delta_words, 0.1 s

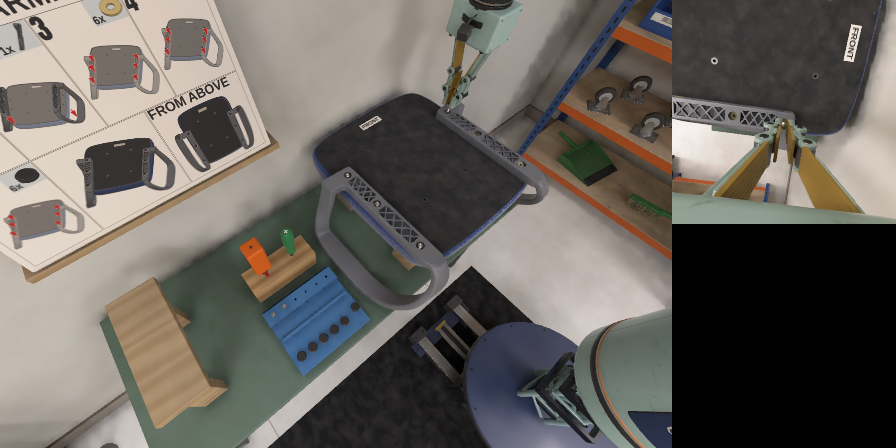R 315 567 727, -1 100 0, -62 -1 78, 9. Base. Camera 841, -1 87 50, 100 1 0

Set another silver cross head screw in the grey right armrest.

R down 3 close 9 B500500500
